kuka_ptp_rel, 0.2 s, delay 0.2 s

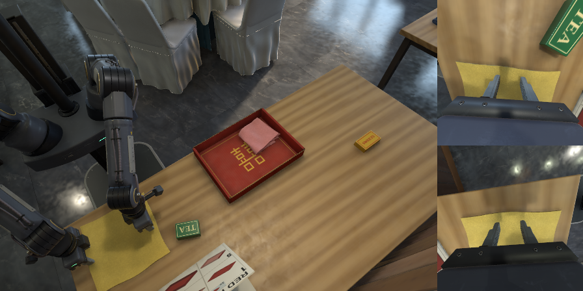R joints -6 56 -1 75 -24 52 -66, 574 -153 824, -1 0 -100, -100 7 1, 44. L joints -10 65 7 65 -31 59 -62, 590 56 819, 0 0 -100, 100 -7 0, 44. Torso joints 503. Base. Camera 1005 157 1706, -49 26 -83, 56 82 -8

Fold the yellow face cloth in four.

R: PTP_REL {A1 0.03, A2 0.34, A3 -0.08, A4 0.11, A5 -0.08, A6 -0.45, A7 0.13}
L: PTP_REL {A1 0.08, A2 0.35, A3 -0.08, A4 -0.05, A5 -0.08, A6 -0.33, A7 0.03}
